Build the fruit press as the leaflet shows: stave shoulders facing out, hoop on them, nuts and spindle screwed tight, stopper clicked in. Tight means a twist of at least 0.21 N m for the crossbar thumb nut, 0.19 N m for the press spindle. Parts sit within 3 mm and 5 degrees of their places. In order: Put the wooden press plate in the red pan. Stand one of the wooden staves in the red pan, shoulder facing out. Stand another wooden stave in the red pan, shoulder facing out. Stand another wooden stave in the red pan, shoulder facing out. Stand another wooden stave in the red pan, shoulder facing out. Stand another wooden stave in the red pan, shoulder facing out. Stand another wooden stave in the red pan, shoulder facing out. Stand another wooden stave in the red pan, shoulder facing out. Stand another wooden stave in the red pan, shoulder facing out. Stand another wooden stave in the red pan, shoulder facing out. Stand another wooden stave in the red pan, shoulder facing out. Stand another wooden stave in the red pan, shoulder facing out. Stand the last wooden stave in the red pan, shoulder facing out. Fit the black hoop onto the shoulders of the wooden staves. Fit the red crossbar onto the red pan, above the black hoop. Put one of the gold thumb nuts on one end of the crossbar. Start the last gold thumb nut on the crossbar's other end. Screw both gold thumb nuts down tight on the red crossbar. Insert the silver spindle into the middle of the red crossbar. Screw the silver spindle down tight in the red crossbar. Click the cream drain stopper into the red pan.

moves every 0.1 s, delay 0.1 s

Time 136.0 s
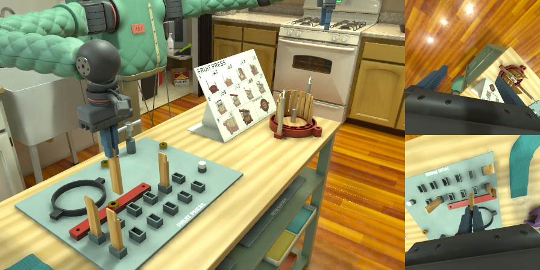C527 R453596426501600499437500423005e345548495 L637567652501600501484501401110e583542763

R544471540500513500500e530491493
R547478542500514500500e533493493
R548482543500514500500e536494493
R548486543501514500500e540495493
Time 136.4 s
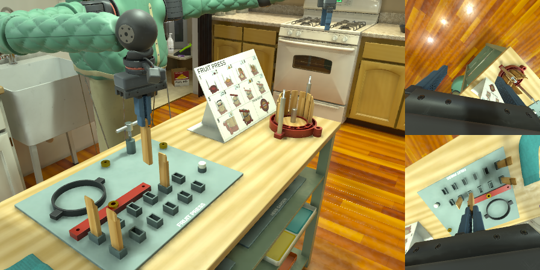C527 R472587442500600499423499436005e354544493 L637567652501600501484501401110e583542763

R548488543501514500500e541496494
R549488544500514500500e542496495
R547487543500514500500e543496496
R548487544500514499500e546493497
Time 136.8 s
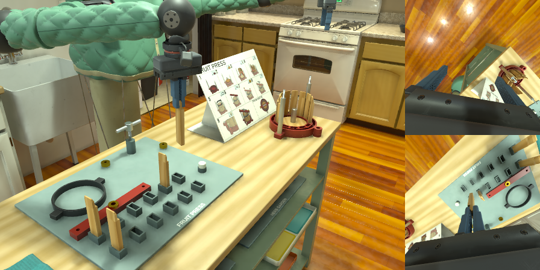C527 R492582460500600499411500454005e368542491 L637567652501600501484501401110e583542763

R547487543500514499500
R548487544500514500500
R548487544500514500500
R547488542500514500500
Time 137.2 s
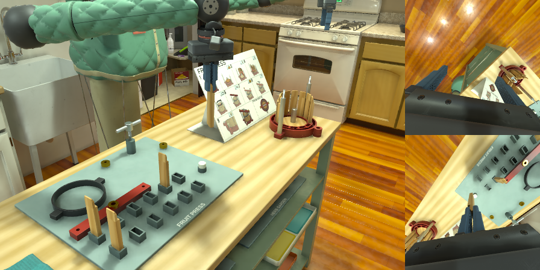C527 R512578477500600499404500472005e385539491 L637567652501600501484501401110e583542763

R546487541500514499500e553493505
R547487542500514499500e555490508
R546487541500514500500
R547487542500514500500
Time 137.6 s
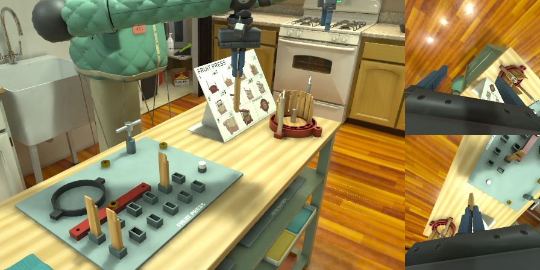C527 R532573494500600499400500492005e404534494 L637568652501600501484501401110e583543763

R547487541500514499500
R547489541500514499500
R547488543501514499500
R546487543500514500500
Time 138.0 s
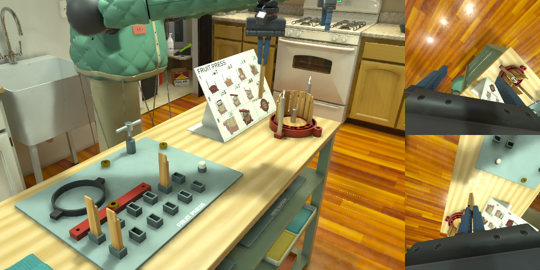C527 R552568512500600499401500513005e425531501 L637568652501600501484501401110e583542763

R546487542500514500500e557491526
R547488543500514499500
R547488544500514499500
R546489543500514499500
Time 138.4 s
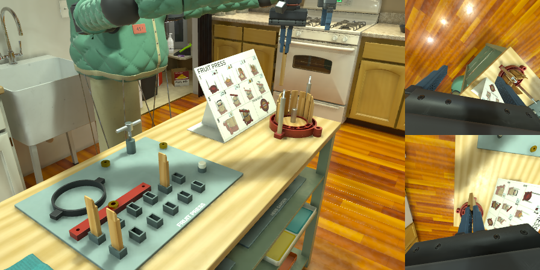C527 R571564530499600499406500533005e446526511 L637568652501600501484501401110e583542763

R545488542500514499500
R546489542500514499500
R546494542500513500500
R546500542500514500500
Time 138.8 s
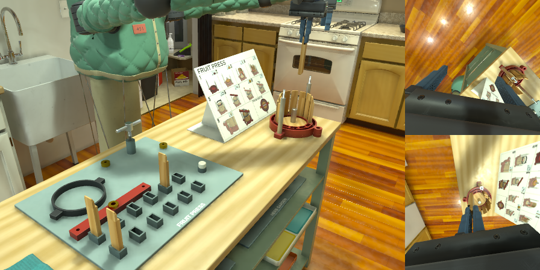C527 R591561548499600500414499551005e466523527 L637568652501600501484501401110e583542763

R542513539500513499500
R532530529499510499500
R519547517499506499500
R507557506500503499500
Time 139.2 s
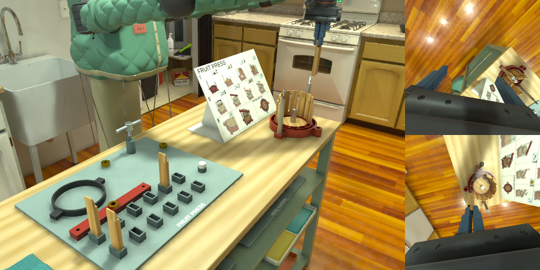C527 R605572561499600499422500563005e479528539 L637568652501600500484501401110e583542763

R499563500
R497564498
R497562500
R498559501
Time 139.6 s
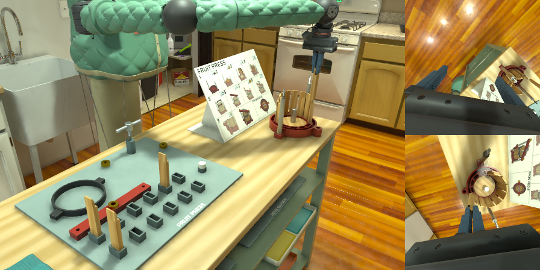C527 R606599561500600499423500564005e480542536 L637567652501600501484501401110e583542763

R499550501
R498538500
R498521499
R497509499
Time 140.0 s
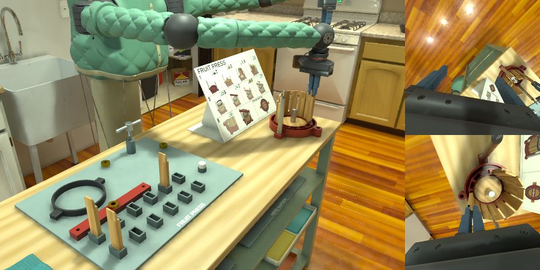C527 R606616561499600499423500564005e480551536 L637568652501600501484501401110e583542763

hold
hold
hold
hold
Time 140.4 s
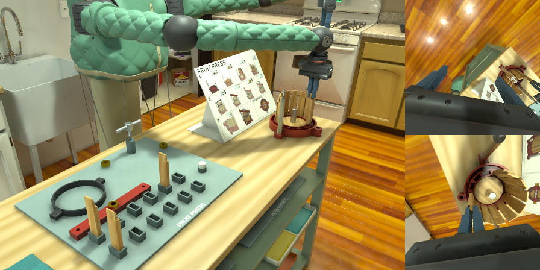C527 R605617561500600499423500564005e480551536 L637567652501600501484501401110e583542763

hold
R497499499
hold
hold
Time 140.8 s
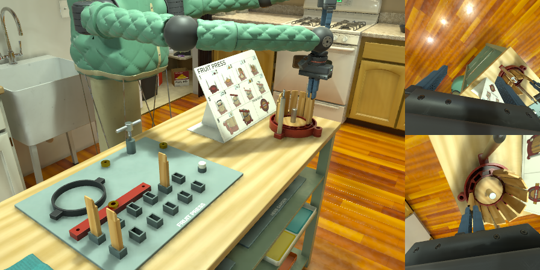C527 R605617560500600499423500564005e480551536 L637568652501600501484501401110e583542763

hold
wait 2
R499499501
R499501501
R499503501
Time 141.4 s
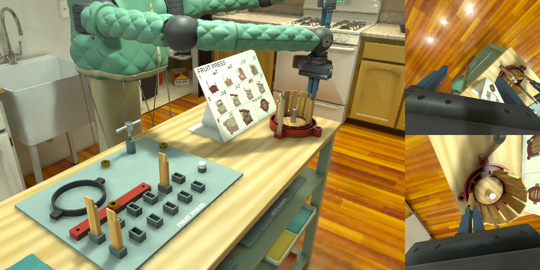C527 R605617561500600499423500564005e480551536 L637568652501600501484501401110e583542763

R499504500
R498504500
R498504500
R498504500
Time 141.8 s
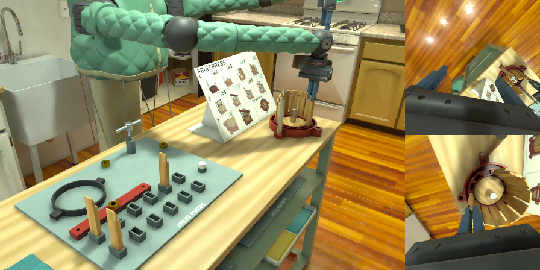C527 R606619561500600499423500564005e480553536 L637568652501600501484501401110e583542763

R498504500
R498504500
R499504500
R499503500
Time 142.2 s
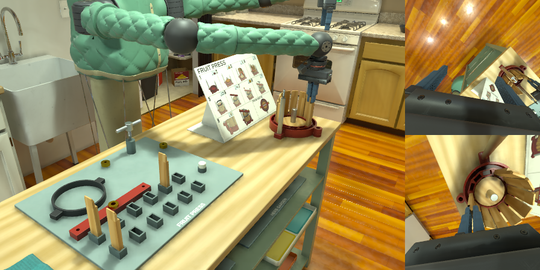C527 R606622561500600499423500564005e480554536 L637568652501600501484501401110e583542763

R498503501
R498503501
R498503501
hold
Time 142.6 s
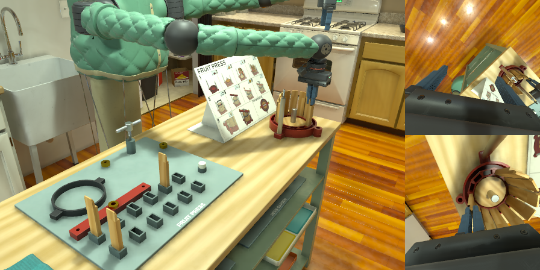C527 R606624561500600499423500564005e481555537 L637568652501600501484501401110e583542763

R499499500
hold
hold
R498499501500500499523
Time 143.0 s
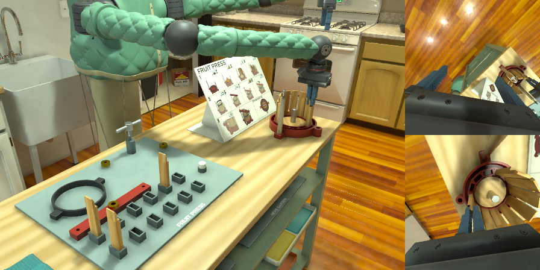C527 R606624561499600499423500564005e481555537 L637568652501600501484501401110e583542763

hold
hold
R499499500
hold
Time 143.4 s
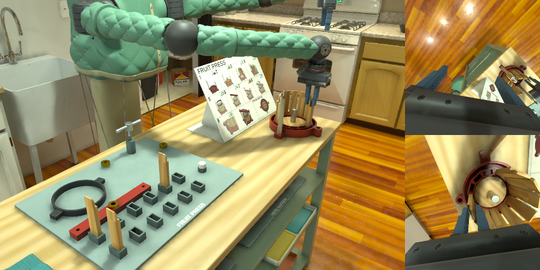C527 R606624561500600499423501564028e481555537 L637568652501600501484501401110e583542763

hold
R498493500
R498481500
R498466499
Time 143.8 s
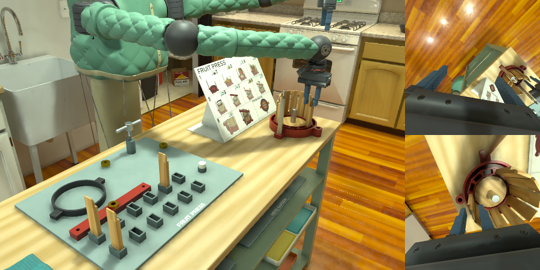C527 R606623561500600499423501564028e480554536 L637568652501600501484501401110e583542763

R496451498500498500500
R489446495500491500500
R479452487500480500500
R470467479500471500500
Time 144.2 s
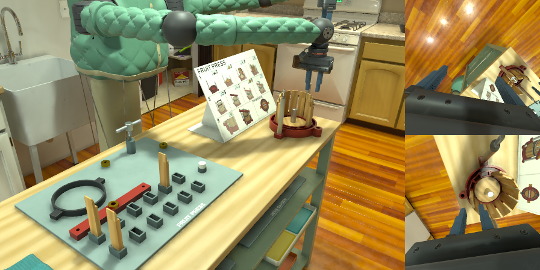C527 R603604560500600499418501557028e476544532 L637568652501600500484501401110e583542763

R466479473500467500500
R467486474500467500500
R467490474500467501500
R468493476500467501500
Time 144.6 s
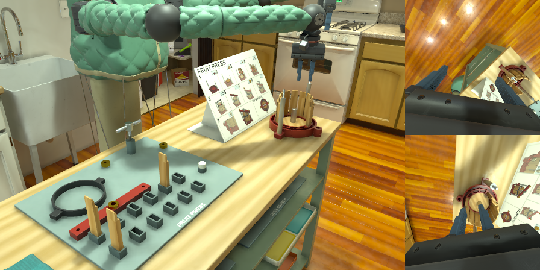C527 R591596549501600499401501514028e463541521 L637567652501600501484501401110e583542763

R466495475500466501500
R465496475500467500500
R464497474500467500500
R465498475500467500500
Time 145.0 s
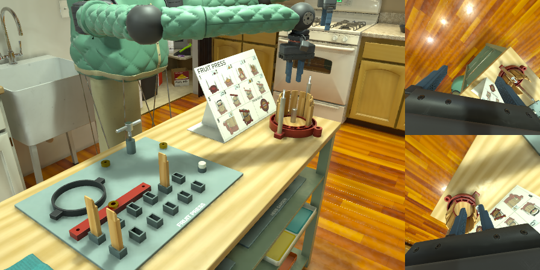C527 R578595539501600499406501466028e450541511 L637568652501600500484501401110e583542763

R466499475500466501500e477504487
R466498475500467501500e478503488
R466497475501467500500e475505487
R465497475501466500500
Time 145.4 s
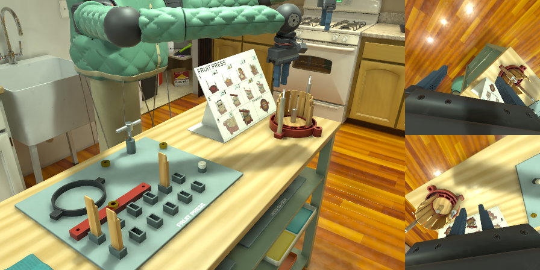C527 R565594529501600499432500427028e436541504 L637568652501600501484501401110e583542763

R465498475500466500500
R467498476500467500500
R467498476500467500500
R467498476500467500500
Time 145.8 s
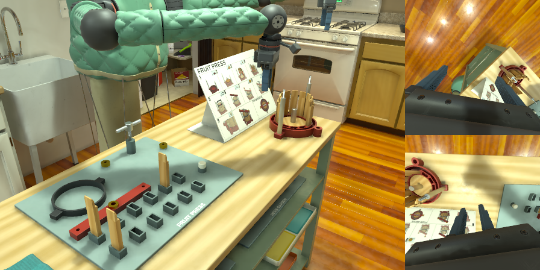C527 R551594519501600500474500403028e422543498 L637567652501600501484501401110e583542763

R466498475500467500500
R466497475500467500500
R465497475500466500500
R465497475500467500500e476501495
